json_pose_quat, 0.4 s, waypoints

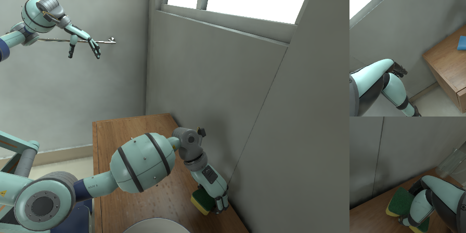R 748 -385 64, 12 6 -99, 45 -89 0, 41, tips 16 17 124, 21 72 125, 4 74 125, -13 72 122. L 420 326 291, 0 0 -100, -100 0 0, 96, tips 15 12 123, 21 -106 124, 4 -106 125, -13 -107 122. Camera 473 -627 548, 37 76 -53, 92 -37 11
{"right": {"position": [0.748, -0.385, 0.064], "rotation": [0.017, -0.971, -0.231, -0.067], "gripper": 0.041, "thumb": [0.016, 0.017, 0.124], "index": [0.021, 0.072, 0.125], "middle": [0.004, 0.074, 0.125], "ring": [-0.013, 0.072, 0.122]}, "left": {"position": [0.420, 0.326, 0.291], "rotation": [0.001, 0.708, -0.707, -0.002], "gripper": 0.096, "thumb": [0.015, 0.012, 0.123], "index": [0.021, -0.106, 0.124], "middle": [0.004, -0.106, 0.125], "ring": [-0.013, -0.107, 0.122]}}

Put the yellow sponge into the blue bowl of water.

{"right": {"position": [0.702, -0.413, 0.134], "rotation": [0.018, -0.966, -0.250, -0.064], "gripper": 0.027, "thumb": [0.015, 0.021, 0.124], "index": [0.021, 0.068, 0.125], "middle": [0.004, 0.070, 0.125], "ring": [-0.013, 0.066, 0.122]}, "left": {"rotation": [0.000, 0.708, -0.707, -0.001]}}
